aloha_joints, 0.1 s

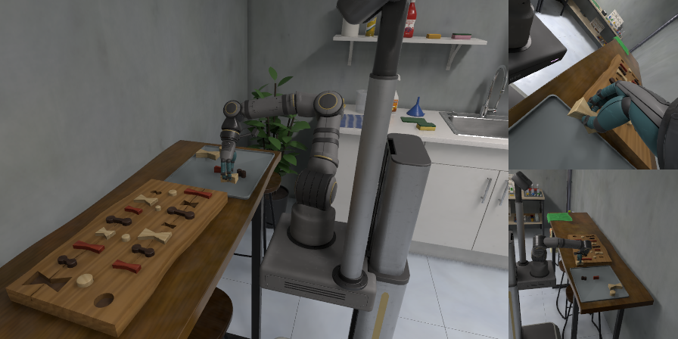R joints 102 45 94 109 -8 79 -93, 352 -78 75, -1 0 -100, 0 100 0, 11, tips 13 28 104, 20 51 105, 6 52 105. Torso joints 590. Base. Camera -6 864 580, 25 -87 -43, -96 -28 1
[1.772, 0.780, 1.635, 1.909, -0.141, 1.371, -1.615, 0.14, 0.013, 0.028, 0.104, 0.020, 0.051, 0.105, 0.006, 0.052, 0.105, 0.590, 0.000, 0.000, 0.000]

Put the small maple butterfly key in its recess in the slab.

[1.540, 0.721, 1.593, 1.842, -0.075, 1.318, -1.465, 0.00, 0.015, 0.041, 0.099, 0.019, 0.044, 0.103, 0.005, 0.046, 0.103, 0.590, 0.000, 0.000, 0.000]
